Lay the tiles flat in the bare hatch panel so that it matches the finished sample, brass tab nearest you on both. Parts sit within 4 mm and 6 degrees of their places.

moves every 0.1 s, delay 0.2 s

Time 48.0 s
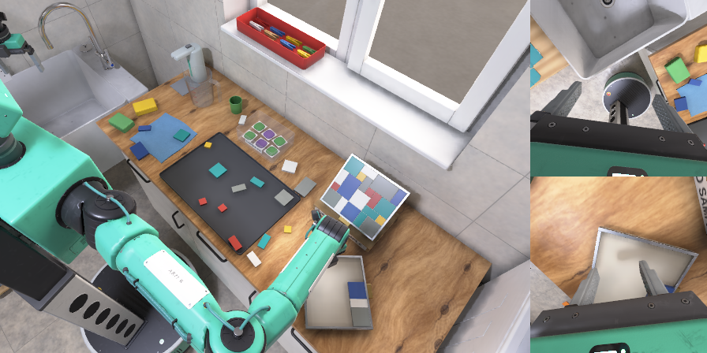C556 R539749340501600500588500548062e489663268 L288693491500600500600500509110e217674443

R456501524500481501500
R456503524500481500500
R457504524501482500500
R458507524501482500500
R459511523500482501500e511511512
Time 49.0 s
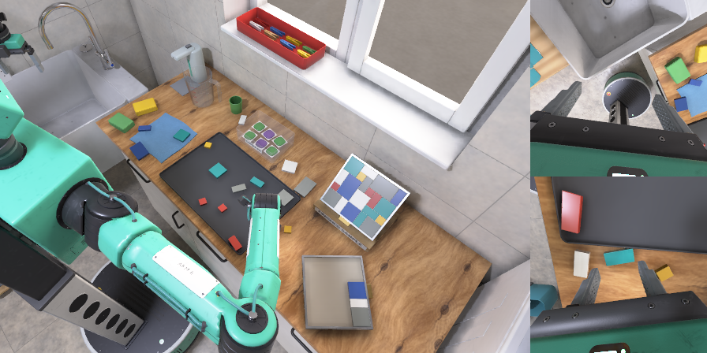C556 R502759361500600500548500588059e496667276 L288693492500600500600500509110e218674443

hold
hold
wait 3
R500500498
hold
R500500499
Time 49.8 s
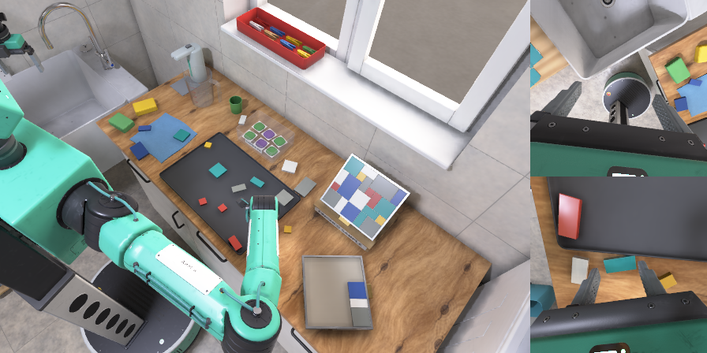C556 R502761361500600500548500588059e496668277 L288693491500600500600500509110e218674443

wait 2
R500503499
R501506500
R501508500
R501508500500501500500
R501507500
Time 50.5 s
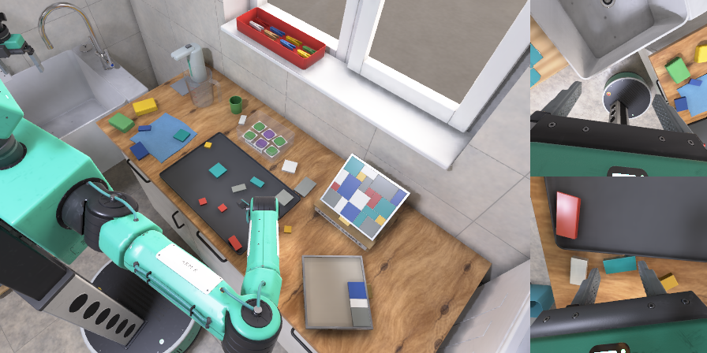C556 R502763361500600500548500588059e497669277 L288693491500600500600500509110e218674443

R501504500
R500502499
hold
hold
R500499499500500500487
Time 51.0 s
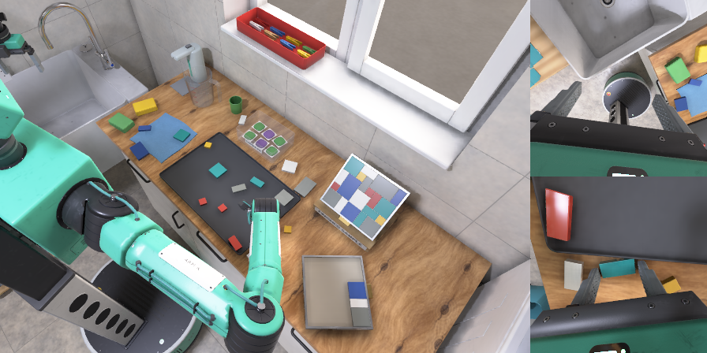C556 R502765361500600500549500587059e497669278 L288693491500600500600500509110e218674443

hold
hold
hold
R499499499500500500495
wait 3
R500495499
R502489498
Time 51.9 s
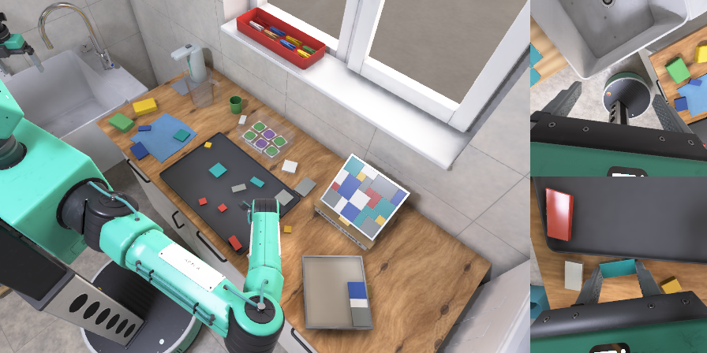C556 R502765361500600499549501587051e497669278 L288693491500600500600500509110e218674443

R509481495501503500500
R517476492501507500500
R528477487500513500500
R536482483500517500500
R541486481500518500500
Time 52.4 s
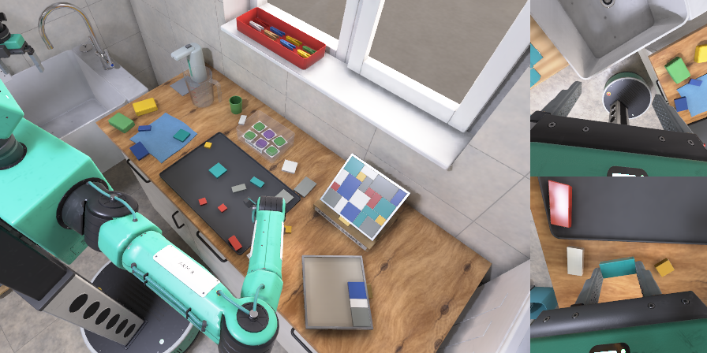C556 R509756358500600500557500582051e494666274 L288693491500600500600500509110e218674443

R541489481500518500500e495500494
R542491481500519499500
R542492481500519499500
R542493480500519500500
R541494481500518500500
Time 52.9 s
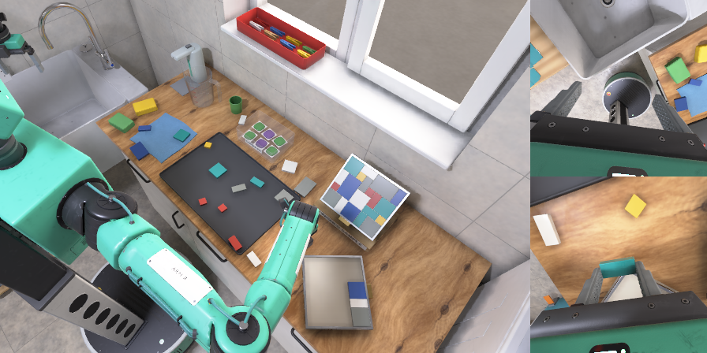C556 R531751349500600500581500558051e491664271 L288693491500600500600500509110e218675443

R542496481499518499500
R542498481499518499500
R542499480500519499500
R543500480500519499500
R542502480500519499500
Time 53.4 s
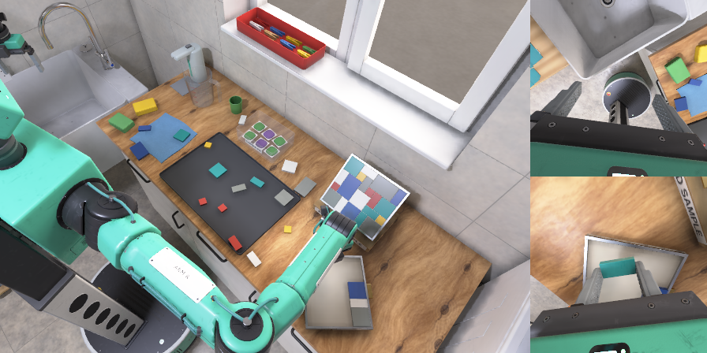C556 R553750339499600500596501528051e494666274 L288693491500600500600500509110e218675443

R540506482500518500500
R533513485500514499500
R524519489500509499500
R513518493500505499500
R504512497
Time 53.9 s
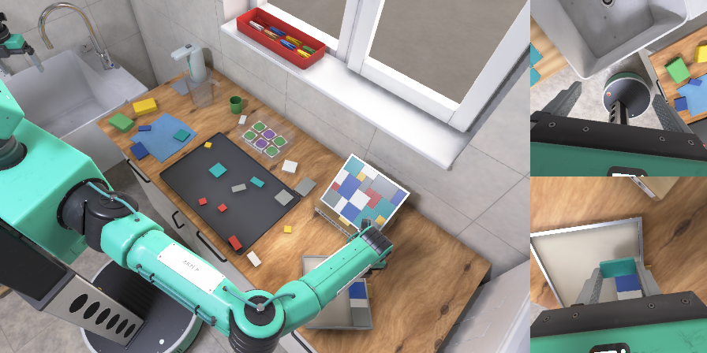C556 R572755331499600500600501501051e499671281 L288693491500600500600500509110e218675443

R499506499
hold
hold
hold
hold
hold
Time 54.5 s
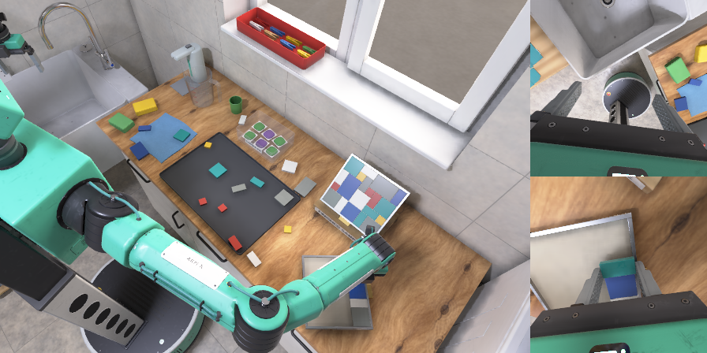C556 R573759330500600500600500499051e500672282 L288693491500600500600500509110e218675443

R498498500
hold
hold
R499499500
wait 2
R499500499
R498501498
R498502498
R498502499
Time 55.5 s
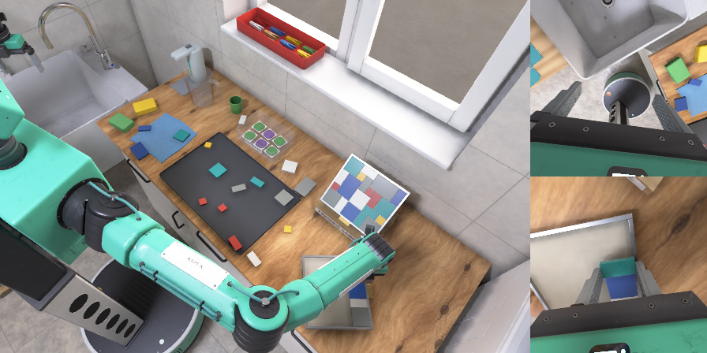C556 R573759330500600500600500500051e500672282 L288693491500600500600500509110e218675443

R499502499
R499501500
R499501499
hold
R500500499
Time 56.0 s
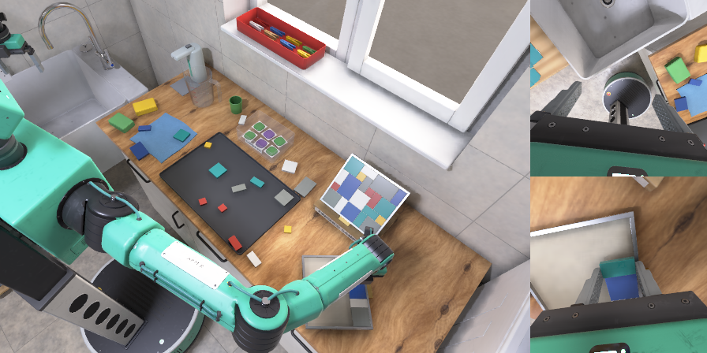C556 R573760330500600500600500499051e500672282 L288693491500600500600500509110e218675443

R500500499
R499501499
hold
R499499499
hold
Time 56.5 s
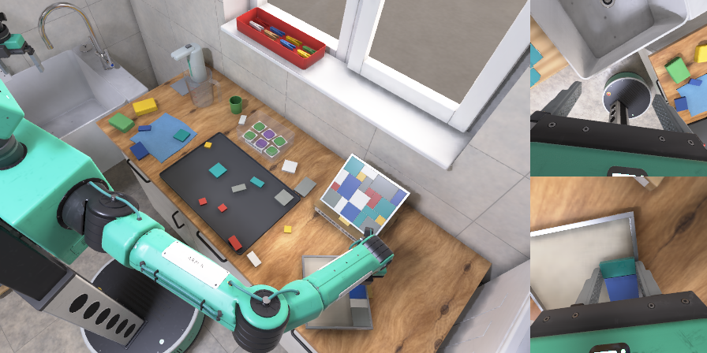C556 R573761330500600500600500500051e500672282 L288693491500600500600500509110e218675443

hold
R499498499
hold
R499497499
R499497499
R499497499
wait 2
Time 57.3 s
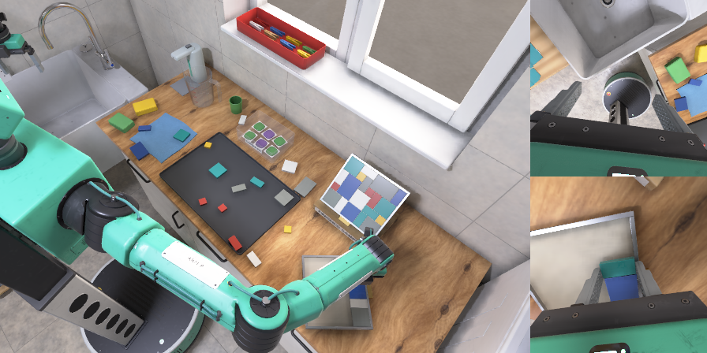C556 R573761330500600500600500500051e500672282 L288693491500600500600500509110e218675443

hold
R499499499499500500514
R499499499499500500507
hold
hold
hold
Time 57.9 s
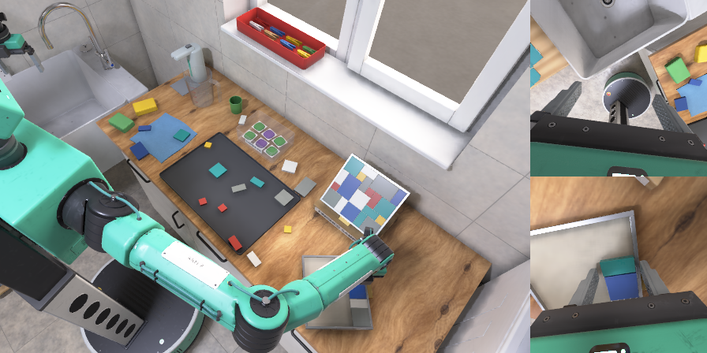C556 R573761329500600499600500500058e500672282 L288693491500600500600500509110e218675443

hold
R499493500
R497487501
R490480508501502500500
R480477517501505500500
R471479527500509500500
R465484534499512500500
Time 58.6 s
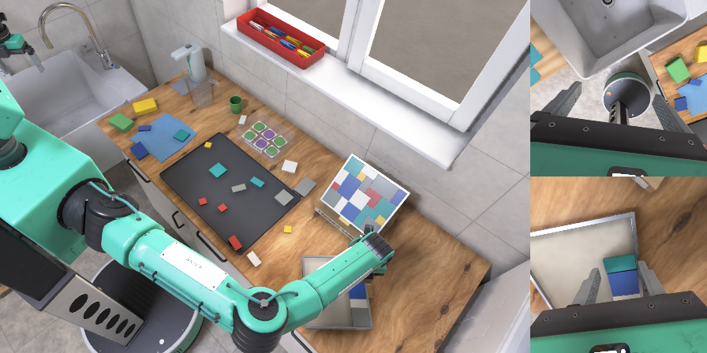C556 R570755332500600500600500498058e498670280 L288693491500600500600500509110e218675443

R463489538500513500500
R464492539500513500500
R464496540500513500500
R465498542500514500504
R466499543501514501500
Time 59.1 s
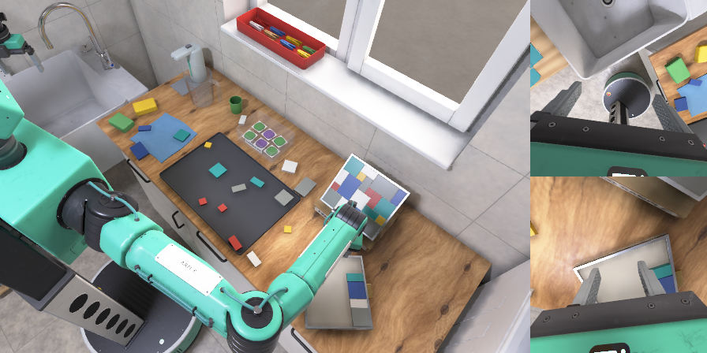C556 R553749350500600499597500477058e498669280 L288693491500600500600500509110e218675443

R467499544501513501500
R468500545500513500497
R469502546500513500500e514515527
R470504546500513500500e515514530
R471505546500514500500e515513534
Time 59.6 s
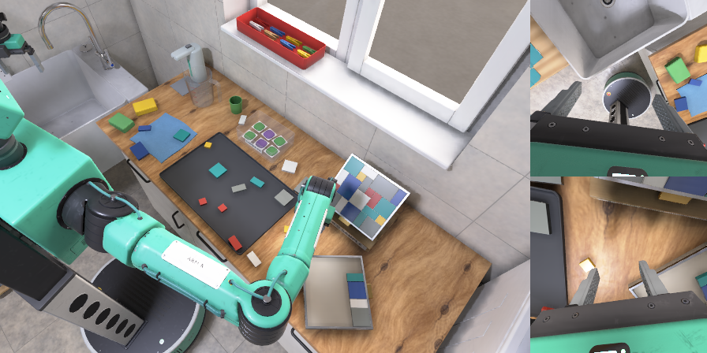C556 R536749373500600499589500454059e504676290 L288693491500600500600500509110e217674443

R473507547500514500500e514516538
R475509545501513500500
R479516538500510500500
R485520530500507500500
R491519517
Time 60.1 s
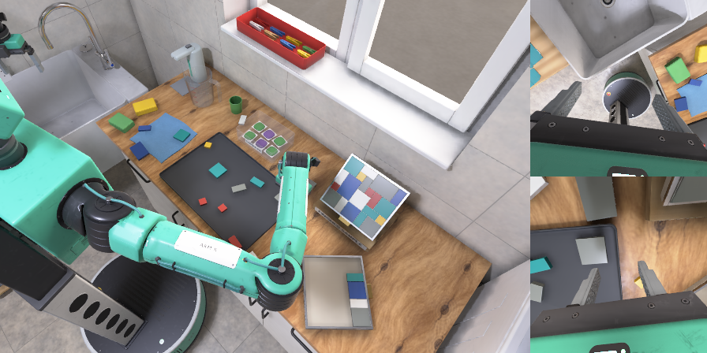C556 R522753397500600500575500434059e510683308 L288693492500600500600500509110e218675443

R496515506501501500500
R499507499
hold
hold
hold
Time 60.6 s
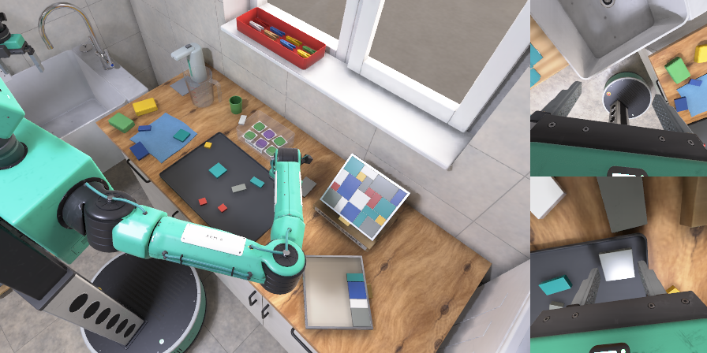C556 R519761404500600500572500431059e511687313 L288693491500600500600500509110e217675443

hold
hold
R500500499
R500500498
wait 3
R500502501
